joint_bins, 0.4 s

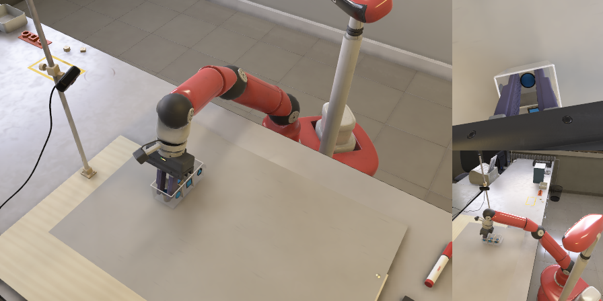R joints -25 43 59 39 -43 94 15, 512 455 48, 21 21 -95, 71 -71 0, 20. Torso joints 163. Camera 499 1145 897, -14 -68 -72, -98 20 0

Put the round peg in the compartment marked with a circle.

127 129 128 126 128 129 127 81 128
